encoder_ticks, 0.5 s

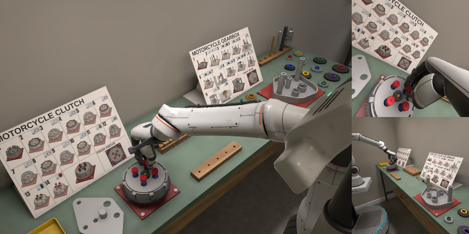R joints -37 -3 118 -36 38 32, 512 299 958, 0 1 -100, 97 23 0, 9, tips 15 48 175, 33 78 178, 9 79 177, -14 61 80, -31 60 72. Torso joints 415. Base. Camera -198 437 1727, 74 -26 -63, -34 -94 -1
1630,2015,3395,1643,2475,2411,9,15,48,175,33,78,178,9,79,177,-14,61,80,-31,60,72,415,0,0,2048

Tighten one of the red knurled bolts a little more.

1601,2024,3387,1535,2533,2564,0,35,79,163,30,62,171,8,65,170,-14,60,80,-31,60,72,415,0,0,2048
